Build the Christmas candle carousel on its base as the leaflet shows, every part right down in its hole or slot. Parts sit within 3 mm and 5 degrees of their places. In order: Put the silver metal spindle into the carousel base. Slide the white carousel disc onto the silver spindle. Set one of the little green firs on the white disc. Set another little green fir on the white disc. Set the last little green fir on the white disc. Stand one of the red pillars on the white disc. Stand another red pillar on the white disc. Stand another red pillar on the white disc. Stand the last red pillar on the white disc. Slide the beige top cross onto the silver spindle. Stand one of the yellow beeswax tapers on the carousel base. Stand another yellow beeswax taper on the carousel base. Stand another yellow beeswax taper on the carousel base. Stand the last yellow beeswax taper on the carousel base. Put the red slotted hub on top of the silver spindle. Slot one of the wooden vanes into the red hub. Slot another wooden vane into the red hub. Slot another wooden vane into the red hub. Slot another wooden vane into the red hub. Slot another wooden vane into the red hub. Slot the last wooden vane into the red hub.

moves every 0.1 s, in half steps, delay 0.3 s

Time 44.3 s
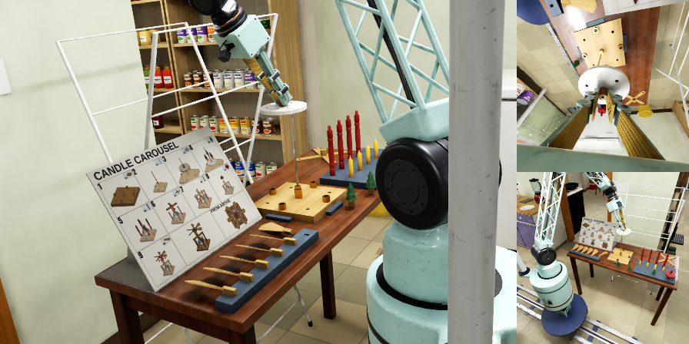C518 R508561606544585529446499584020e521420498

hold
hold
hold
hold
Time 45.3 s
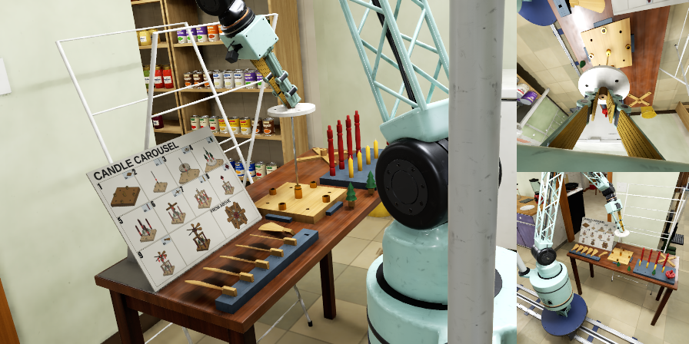C518 R511562603545585528446501584020e522420498

R500510500
R500510502
R500510500
R500508500
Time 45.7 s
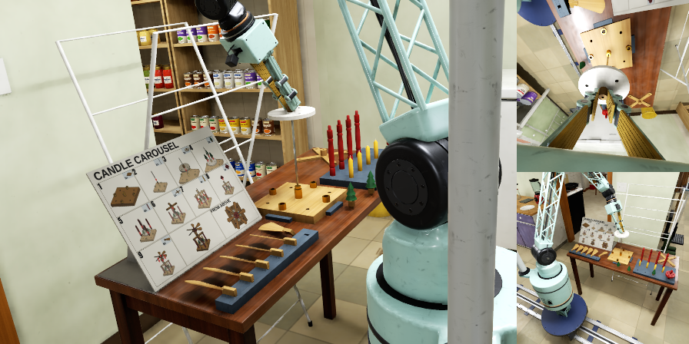C518 R511564603545585528446501584020e521421499

hold
hold
hold
R500516500
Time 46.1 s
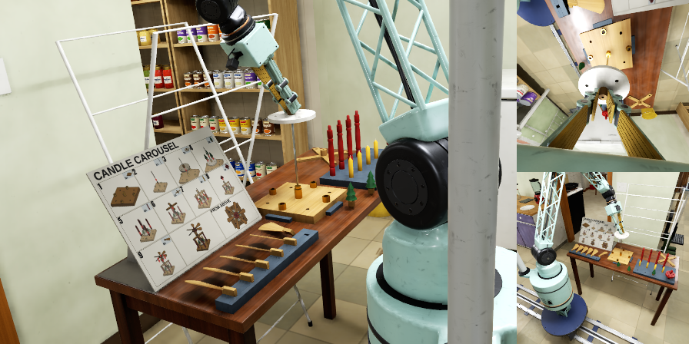C518 R511566603545585528446501584020e520421500

R500538500
R499562502
R499578502
R499592502
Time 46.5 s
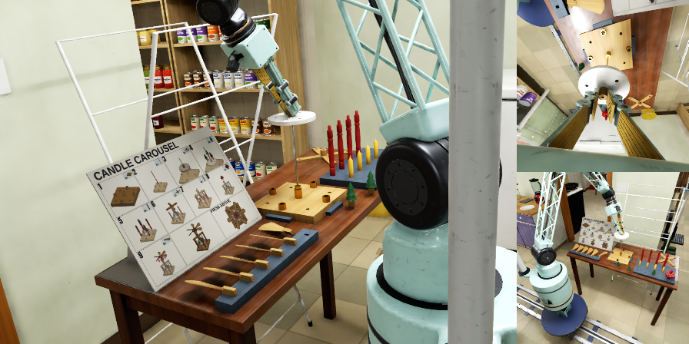C518 R511570603545585528446501584020e519422502

R500596502
R499596502
R499594502
R498592500
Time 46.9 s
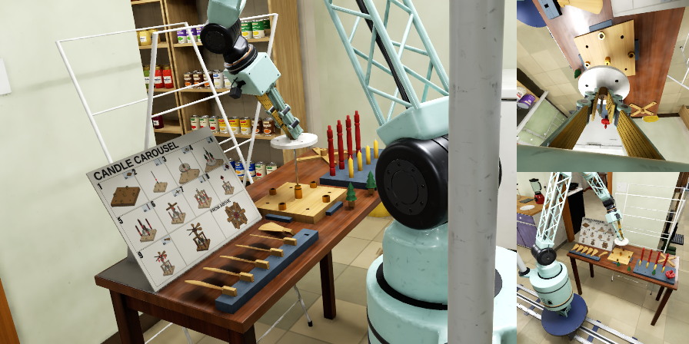C518 R511589604546584527447501585020e512429513

R500582500
R500562500
R500542500
R500526500
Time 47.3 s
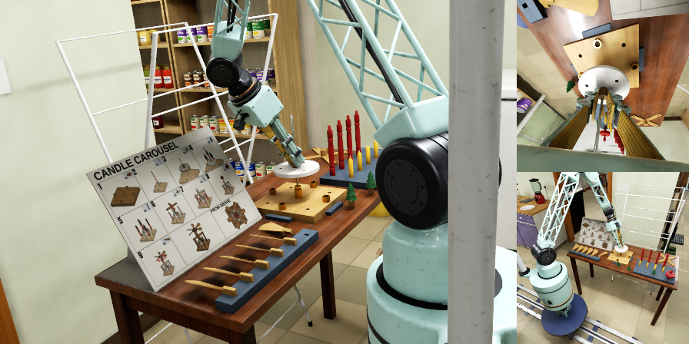C518 R510607604546585527447501585020e507437523

R500520500
R500510500
hold
R500500500500500500500
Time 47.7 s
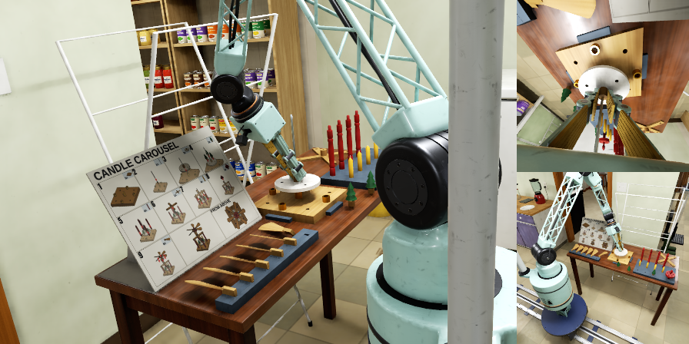C518 R510616604545585528446501584020e503442529

hold
hold
hold
R500500500500500500520
